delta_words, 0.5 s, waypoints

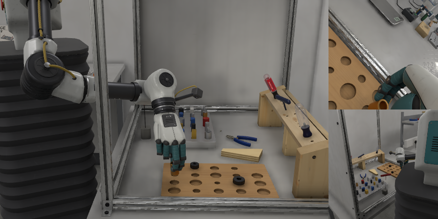R 26 464 922, 0 100 0, 23 0 -97, 15, tips 15 29 124, 24 58 125, 7 60 125, -10 41 57, -21 41 51. Base. Camera 1315, 0 32 95, 100 1 0

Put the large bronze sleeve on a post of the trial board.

R right 1 up 20 away 3 ccw 1 close 15t501514496i499494498m500492497r500502499l500501500 B500500500
